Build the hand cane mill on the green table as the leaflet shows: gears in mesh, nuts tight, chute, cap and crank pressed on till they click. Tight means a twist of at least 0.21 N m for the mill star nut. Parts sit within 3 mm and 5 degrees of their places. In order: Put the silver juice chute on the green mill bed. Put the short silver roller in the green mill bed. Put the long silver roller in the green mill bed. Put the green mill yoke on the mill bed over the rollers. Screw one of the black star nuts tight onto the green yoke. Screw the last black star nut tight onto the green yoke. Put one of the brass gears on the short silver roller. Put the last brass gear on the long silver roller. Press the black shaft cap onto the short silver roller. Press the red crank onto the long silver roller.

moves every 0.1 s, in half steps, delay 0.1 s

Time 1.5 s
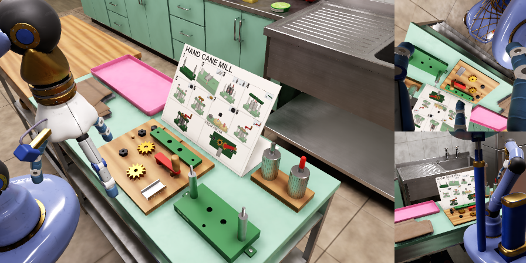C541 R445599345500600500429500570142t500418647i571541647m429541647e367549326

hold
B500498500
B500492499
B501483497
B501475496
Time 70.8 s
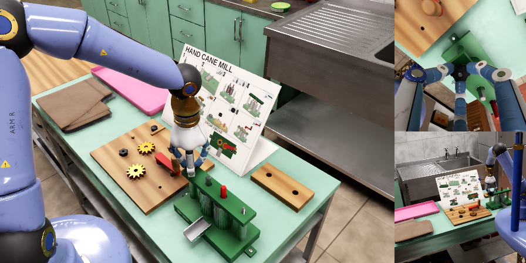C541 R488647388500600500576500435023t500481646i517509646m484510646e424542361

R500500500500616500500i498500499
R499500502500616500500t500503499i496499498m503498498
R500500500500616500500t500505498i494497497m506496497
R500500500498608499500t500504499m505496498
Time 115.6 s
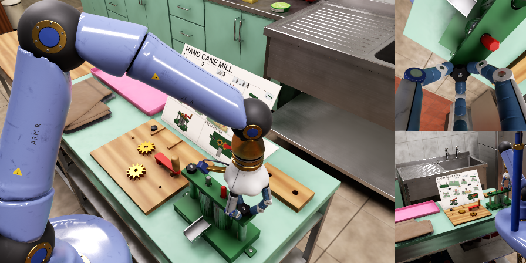C541 R518648355500600501576500565025t500479647i518510647m482510647e448544354

R500500500500616500500t500503500i497500499
R501500498500616500500e492526544
R500500500500616500500m503498499
R500500500500616500500
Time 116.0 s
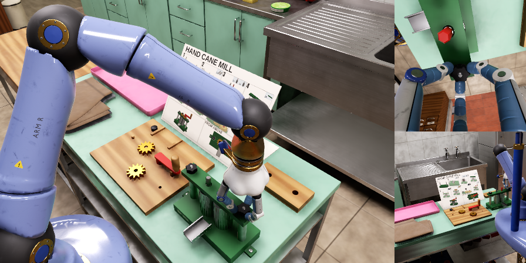C541 R518648354500600500599500483024t500480647i518510647m482510647e446548363

R501502498500618500500i497499499
R500502500500616500500e495538547
R500500500500616500500
R500502500500616500500
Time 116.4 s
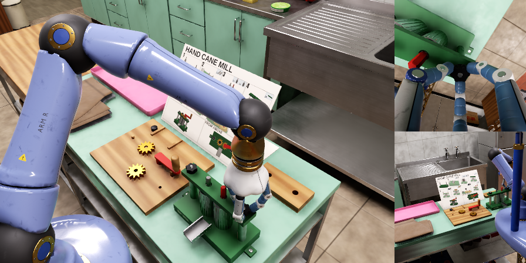C541 R518648355500600500541500409024t500480647i517510647m483510647e444557375

R501502498500616500500e497544539
R500500500500616500500t500502498m502498498
R500500500499616502500
R500500500499610502500t500500499i500500499m500499499
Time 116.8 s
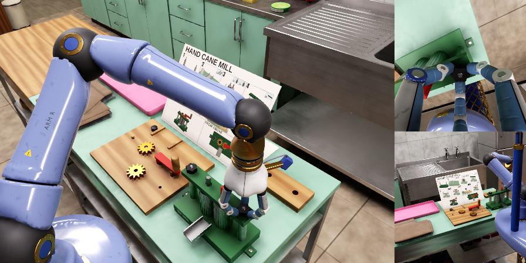C541 R518648355500600500467500406023t500481647i517510647m483510647e443564381

R500500500500572500500t500493500i505503500m495502499e501530522
R500500500500530500500t500491500i507504500m493503499
R500500500500504500500t500492500i507504500m492503499
R501500498500488500500i504502500m496503501
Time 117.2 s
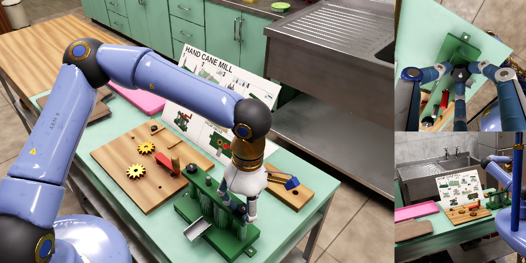C541 R518648355500600500423500437036t500473646i522513646m478512645e444570385

R500500500500448500500t500499500
R500498500500406500500
R500498500500386500500e498460470
R500498500500384500500
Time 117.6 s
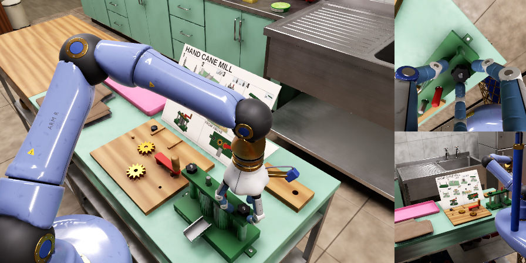C541 R518648355500600500461500408041t500471646i524514646m475514646e444564380

R500498500500384500500
R499496497500384500500e500460462
R499498497500384500500
R500498500500384500500
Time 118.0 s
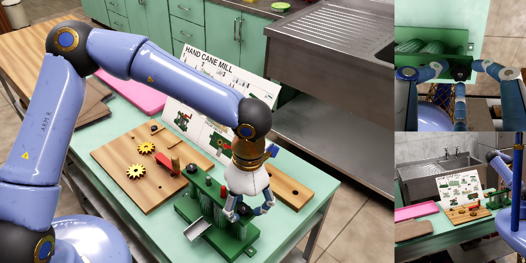C541 R518647355500600500535500406041t500471646i524514646m475514646e444557374

R500498500500384500500e505466460
R500498500500386500500
R500498500500384500500
R500498500500384500500e507476460
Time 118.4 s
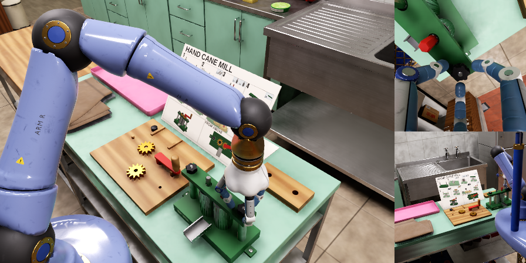C541 R518647354500600500594499466041t500471646i524514646m475514646e445549365

R500498500500386500500
R500500500500384500500
R500500500500384500500
R500500500500386500500e508488469
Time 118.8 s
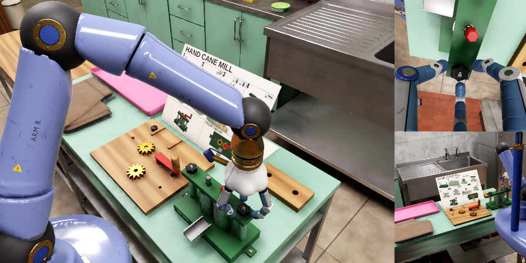C541 R518647355501600500586499550041t500471646i524514646m475514646e447544356

R500500500500384500500
R500500500499384502500
R501498498500384500500
R500500500500384500500e508492477
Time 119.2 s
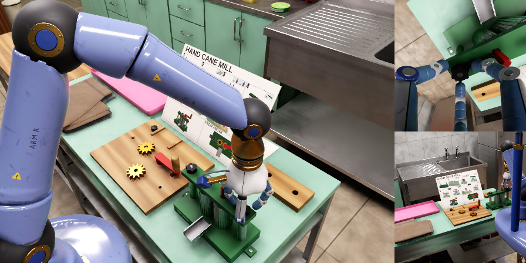C541 R518647355500600500507500600041t500471646i524514646m475514646e449541347

R500500500500384500500
R500500500500384500500
R500500500500384500500
R500500500500392500500t500502500i498499500m502499500
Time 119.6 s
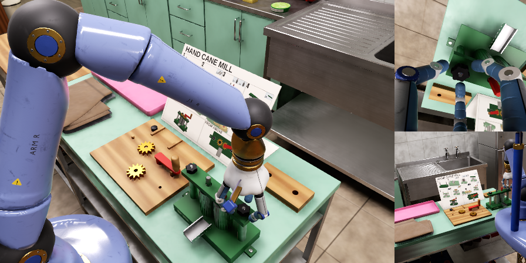C541 R518647355500600500436500577041t500471646i524514646m475514646e451540343

R500500500500430500500t500507500i496498500m504498500
R500500500500472500500m504498500
R500500500500494500500i496498500m504497500
Rt500504500i496497500m504497500
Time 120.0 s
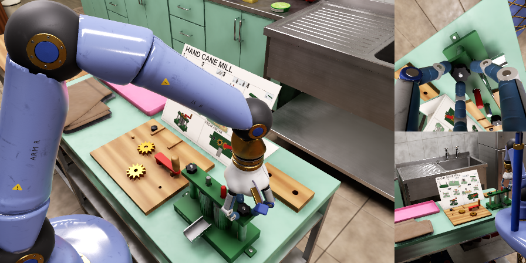C541 R518647355500600500406500533033t500477646i522513646m478513646e452540340

R500500500500500500500t500501500i499499500m502499500
Rt500505498i493496497m507496497
R498500499500508500500t500510496i487493494m513493494
R500500500500548500500t500506498i492496497m507496497e493504515
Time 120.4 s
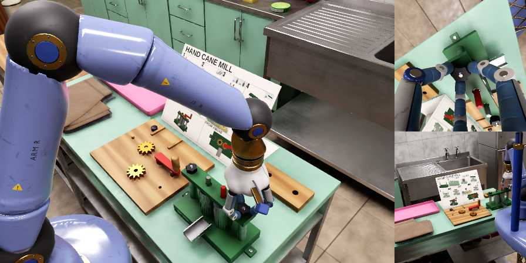C541 R518648355500600500405500533026t500480646i518511646m482510646e452540340

R500500500500592500500t500506498i492496497m507496497
R500498500500614500500t500506498i492495496m508495496
R500500500500616500500t500508497i490494495m509494495
R500500500500616500500m510494495e492506529
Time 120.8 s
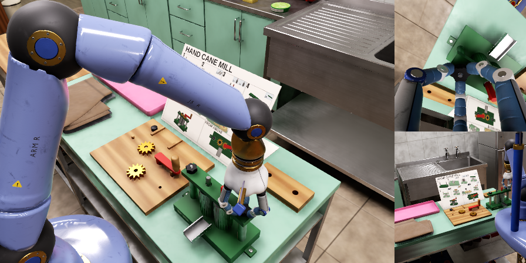C541 R518648355500600500438500579022t500481646i517509646m484510645e451540343

R500500500500618500500t500508496i489494495
R500500500500618500500
R500500500500616500500t500507497i490495496m508494496
R500500500500616500500e490514535
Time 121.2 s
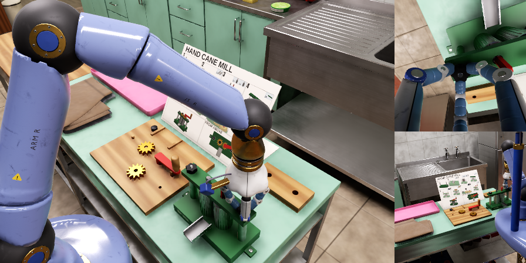C541 R518648355500600500531500595021t500482645i516509645m484509645e449542351

R500500500500616500500
R500500500500616500500
R500500500500616500500i492496496m508495496e490518541
R500500500500618500500t500506497i493496496
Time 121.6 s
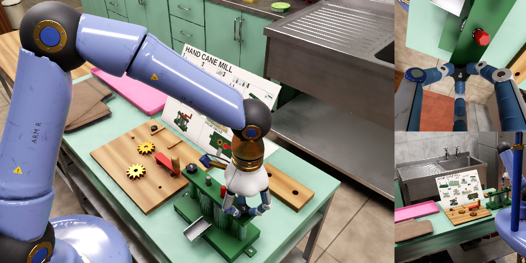C541 R518648354500600500588500548021t500482646i516509646m484509645e447545356

R500500500500616500500m507496497
R500500500500616500500t500506498i494496497e492528544
R500500500500616500500t500507497i492495496m507495496
R500500500500616500500t500508497i491495496m508494496
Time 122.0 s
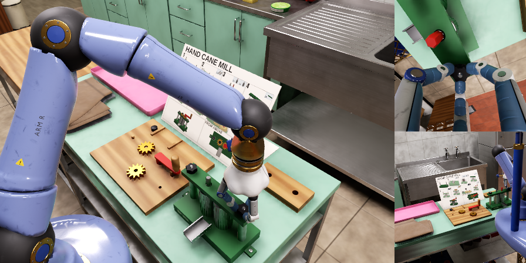C541 R518648354500600500593500462021t500481646i516509645m484509645e445550366

R500500500500616500500i492495496e493538544
R500500500498616499500t500507497m508495496
R500500500498616499500
R501500498500616500500i493496496m507495496
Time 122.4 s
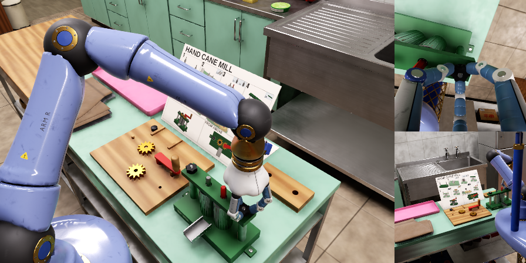C541 R518648355500600499521499402021t500482646i516509645m484509645e444560377

R501500498500618500500e500544536
R500500500500616500500t500506497i493496497m506495497
R500500500500608500500t500505498i495497498m505497498
R500500500500572500500t500501499i498499499m502498499e502528520
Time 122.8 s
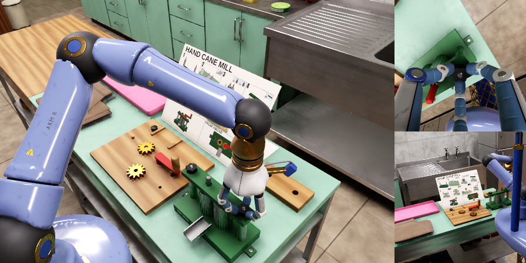C541 R518648355500600500439500421021t500482645i516509645m484509645e444568383

R500500500500530500500t500499500i500500499m499500500
R500500500500506500500t500499500i501500500m499500500
R501500498500488500500t500498500i501501500m498500500
R501500498500448500500t500497500i502501500m498501500
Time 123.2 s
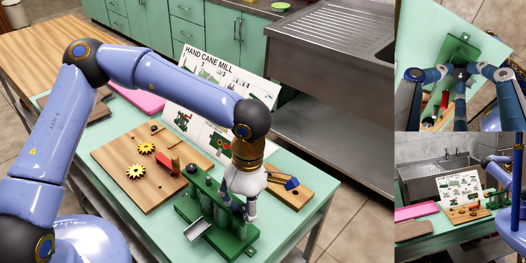C541 R518648355500600500423500436024t500480646i518510645m483510646e444570385

R500498500500406500500t500493500i505503500m494503500
R500498500500388500500t500493501i506503501m493504501e499462472
R500498500500386500500i506503501m494504501
R500498500500384500500i503502501m498502501
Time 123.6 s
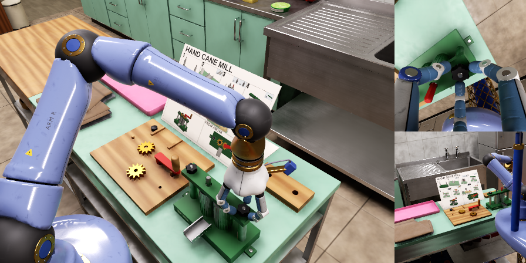C541 R518648355500600500482500402038t500473646i523513646m476513646e444561378

R500496500500384500500e502462463
R500498500500384500500
R500498500500384500500
R501498498500384500500e505466460
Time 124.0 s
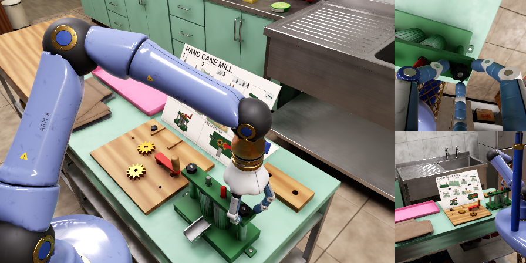C541 R518648355500600500563500422041t500472647i525514647m475515647e445553369

R501498498500384500500
R500498500500384500500
R500498500500384500500e507476460
R500498500500384500500
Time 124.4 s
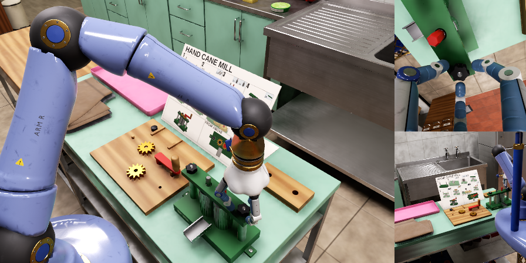C541 R518647354500600500599500487041t500472647i525514647m475514647e446548363

R500500500500384500500
R500500500500386500500
R500500500500386500500e508488469
R500500500500384500500
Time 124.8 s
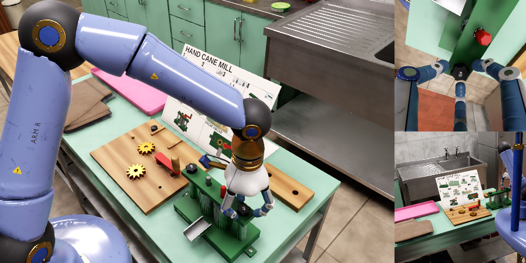C541 R518647354501600500574499568041t500472647i525514647m475514647e448543354

R500500500500384500500
R501500498500384500500
R500500500500384500500e508494477
R500500500500386500500
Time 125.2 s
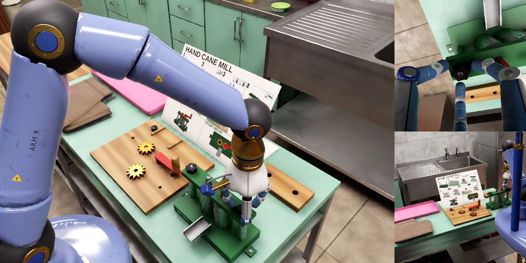C541 R518648355500600501485499599041t500472647i525514647m475514647e450541346

R500500500500386500500
R500500500500384500500
R500500500500392500500t500503500i497498500m503498500
R500500500500430500500t500505500i496497500m505497500
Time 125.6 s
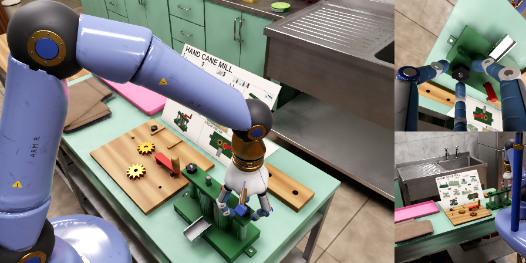C541 R518648355499600500415499553041t500472647i525514647m476514647e452540341

R500500500500470500500t500505500i495497500
Rt500505500i495497500m505497500
Rt500505500i495498500m505497500
Rt500505500i495497500m505497500
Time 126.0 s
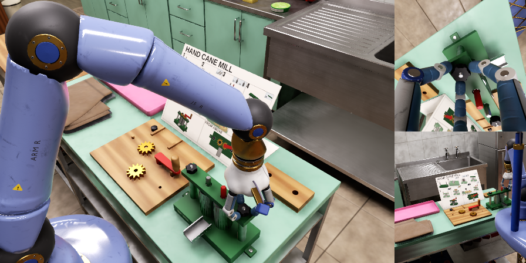C541 R518648355499600500405499533030t500478647i520511647m480512647e452540340

Rt500505500i495497500m505497500
R500500500500508500500t500501500i498499499m502498499
R500500500500546500500t500510495i487492492m514492492e495502515
R500500500500588500500t500519489i475486483m525485483
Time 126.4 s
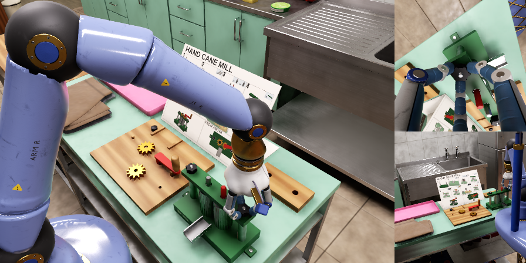C541 R518648355499600500408499539023t500481647i517510647m483510648e452540341

R500500500500608500500t500525485i469483477m531481476
R500498500500612500500i470484478m529482478
R500498500500612500500t500523487
R500498500500610500500e490508528
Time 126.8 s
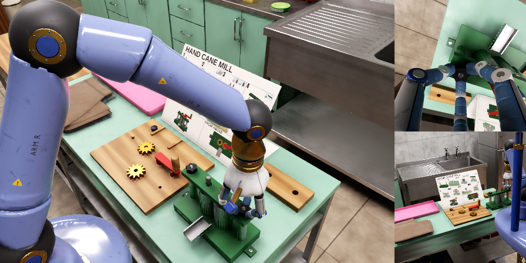C541 R518648355500600501454499589019t500483646i516509646m486509646e451541345

R500498500500612500500
R500498500500610500500
R500498500500612500500
R499498502500612500500e490514535
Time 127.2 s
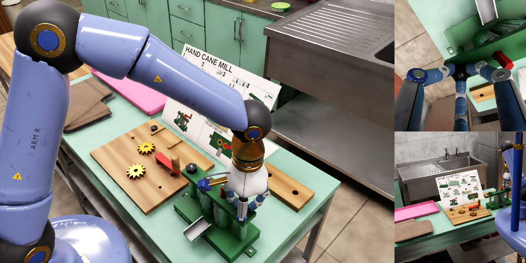C541 R518648354500600501534499594019t500483646i516509646m486510646e449542350

R499498502500612500500
R500498500500612500500
R500498500500612500500e491520539
R500498500500612500500
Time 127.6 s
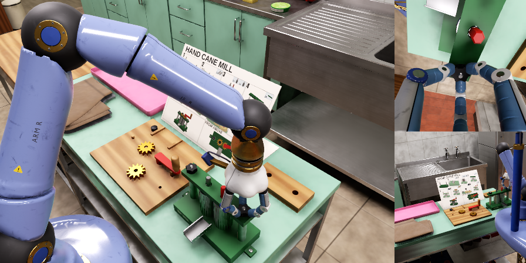C541 R518648354500600500593500538019t500483646i515508646m486509646e447545357

R502498501500610500500
R502498501500610500500e492528542
R502498501500610500500
R502498501500612500500t500523486i471485479m528481478
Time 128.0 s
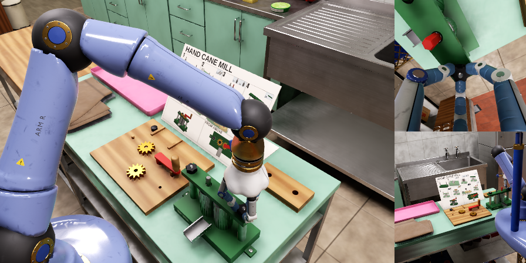C541 R518648354500600500590500457019t500483646i515509646m486509646e445551366

R502498501500612500500e494534542
R500498500500606500500
R500498500498580499500
R500498500500554500500
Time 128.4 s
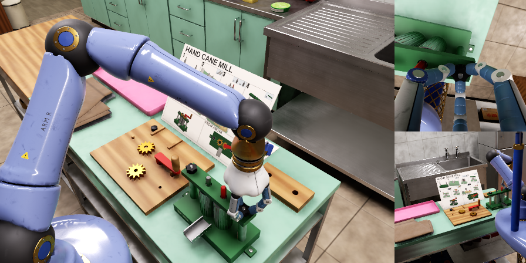C541 R518648355500600500530500405019t500483646i515509646m485509646e444558375

R500498500500540500500t500521489i474485483m526483481
R501498498500536500500t500522487i473484481m527482479
R500498500500536500500t500516491i479488487m521485485e497516514
R500498500500536500500t500517491m522485485
